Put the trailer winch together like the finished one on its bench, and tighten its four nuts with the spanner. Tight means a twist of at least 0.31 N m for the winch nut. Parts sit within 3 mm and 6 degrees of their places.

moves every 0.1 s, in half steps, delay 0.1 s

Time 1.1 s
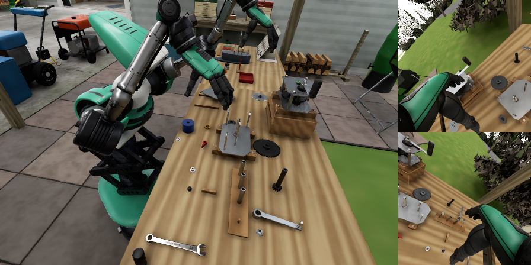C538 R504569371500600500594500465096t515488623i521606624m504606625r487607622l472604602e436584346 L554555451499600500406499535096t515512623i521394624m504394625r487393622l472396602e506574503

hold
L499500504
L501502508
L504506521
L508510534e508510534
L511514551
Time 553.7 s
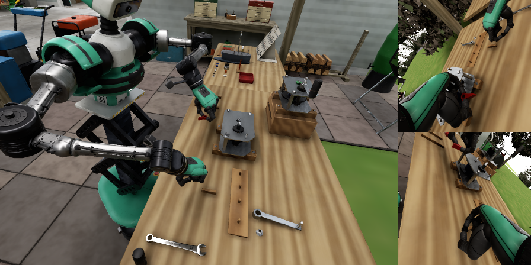C538 R494639353500600500577500563004t518533606i518558608m507545562r489543556l478542551e395579338 L508619417513598512434500575006t518468606i519440608m506455563r490458556l478459551e504572514

R500486500 L502490502500528502500
R500486502 L502490502500526500500
R499484504 L502488502498526500500
R500484502 L504488503498528500500e498492522
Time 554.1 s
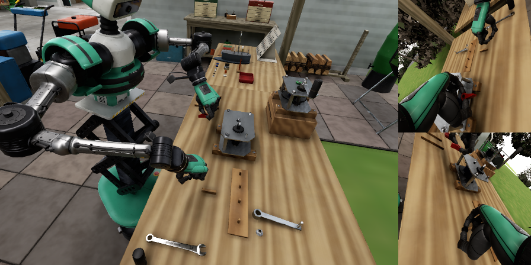C538 R494636353500600500577500563004t518533606i518558608m507545562r489543556l478542551e395578338 L509617417515598510449499586006t518468606i519440608m506455563r490458556l478459551e504571518

R502482502 L504488503500528500500
R501482504 L504488503500528500500
R501482506 L502488502500528502500
R499484504 L502490502500528500500
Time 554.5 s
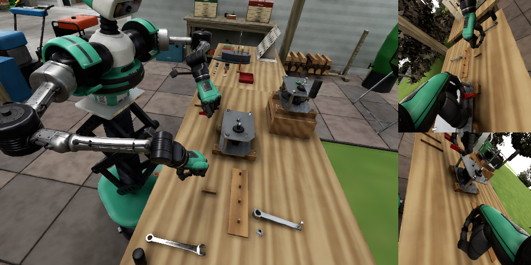C538 R495633354500600500577500563004t518533606i518558608m507545562r489543556l478542551e395577338 L509614417517598506468500595006t518468606i519440608m506455563r490458556l478459551e503570522

R501484504 L502488502500528500500
R501484506 L502488502500528500500
R501484506 L504488503500526502500
R501484506 L504490503500526502500
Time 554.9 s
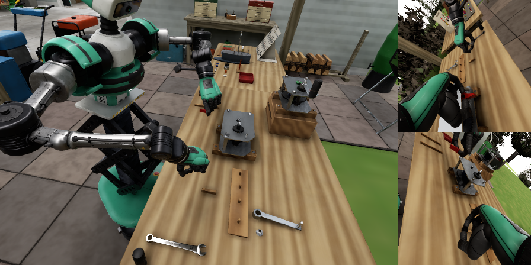C538 R495629355500600500577500563004t518533606i518558608m507545562r489543556l478542551e395577338 L510612418517598502490499599006t518468606i519440608m506455563r490458556l478459551e503571525

R501484506 L504488503500528500500
R502484509 L504488503500528500500
R502484509 L504490501500528500500
R502484509 L506494501500528500500t501497499i501507496r500499500
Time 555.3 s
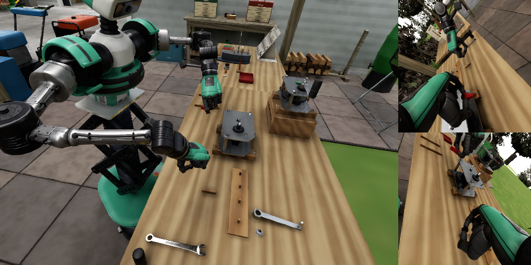C538 R495626356500600500577500563004t518533606i518558608m507545562r489543556l478542551e395576338 L511610418517598499507499600006t518468606i519440608m506455563r490458556l478459551e503571526

R502484509 L506496499500528500500e501502496
R502486511 L508498499500526500500
R500486510 L511498498500526500500
R500486510 L508500499500528500500
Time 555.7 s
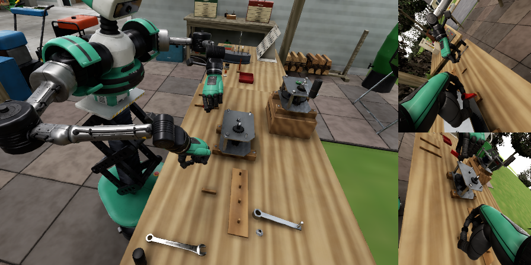C538 R496623358500600500577500563004t518533606i518558608m507545562r489543556l478542551e395576338 L512609418517598496526499597006t519468607i519440608m506455563r490457556l478458551e503572525

R502484509 L508498499500528500500
R502484511 L509498498500528500500
R502486511 L511498498500528500500
R501488508 L510498500500528500500
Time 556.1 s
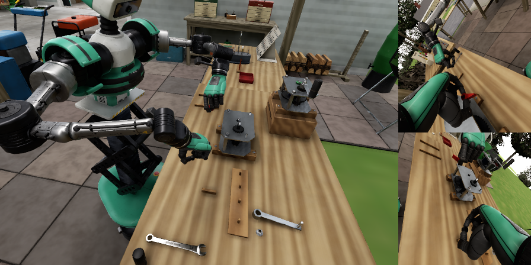C538 R496620360500600500577500563004t518533607i518558608m507545562r489543556l478542551e396575338 L514609417516598493545499589006t519468607i519440608m506455563r490457556l478458551e503574522

R501488508 L510498500500528500500
R501488508 L511498498500526500500
R502488509 L509498498500526500500
R503490507 L509498498500528500500e500496476
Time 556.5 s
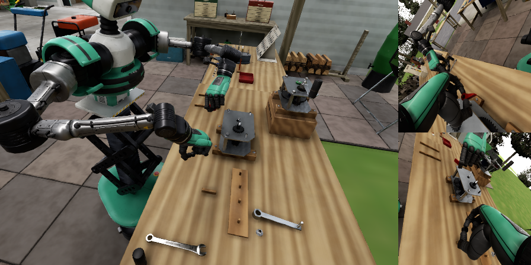C538 R496618361500600500577500563004t518533607i518558608m507545562r489543556l478542551e396575338 L516609417514598489561500579006t519468607i519440608m506455563r490457556l478458551e503576518

R501490506 L508498499500528500500
R501490506 L510498500500528500500
R501490506 L510498500500528500500
R501492506 L511498498500528500500
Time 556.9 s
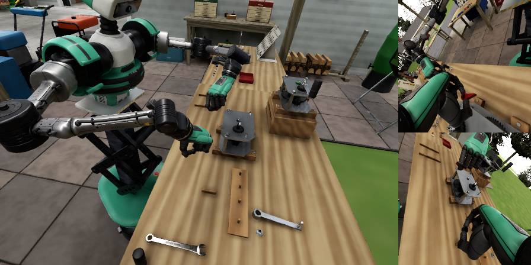C538 R497616363500600500577500563004t518533607i518558608m507545562r489543556l478542551e397574338 L518608417512598486576500565006t519468607i519440608m506455563r490457556l478458551e504576513

R501492506 L511498498502526500500
R501494504 L509498498502526500500
R499494504 L509498498500528498500
R499494504 L509498498500528498500
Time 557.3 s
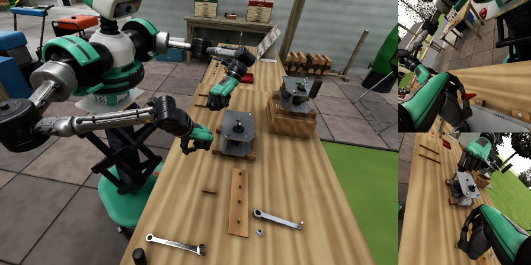C538 R497615364500600500577500563004t518533607i518558608m507545562r489543556l478542551e397574338 L520608416509598485587500549006t519468607i519440608m506455563r490457556l478458551e503575505

R499494504 L511498498500528500500
R499494504 L510498500500526500500
L508498499500524500500
R500496502 L508498499500522498500
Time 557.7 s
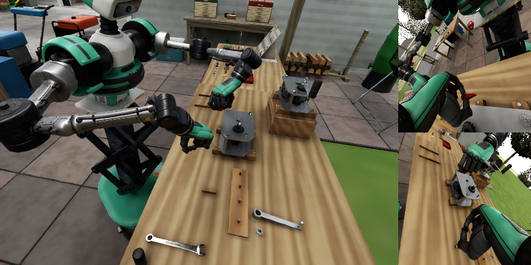C538 R497614364500600500577500563004t518533607i518558608m507545562r489543556l478542551e398574338 L522608416506598483595500531006t519468607i519440608m506455563r490457556l478458551e502574497

R500496502 L506498499500520498500
L504498499502516500500
R500498502 L502498498502510500500t499496498
L502498498500506500500
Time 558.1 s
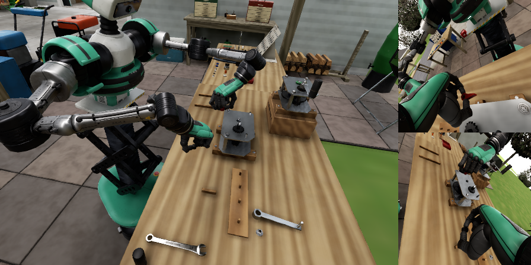C538 R497613365500600500577500563004t518533607i518558608m507545562r489543556l478542551e398574338 L524608416503598483598500518006t519468607i519440608m506455563r490457556l478458551e500572490

hold
hold
hold
B502499500
B507497500
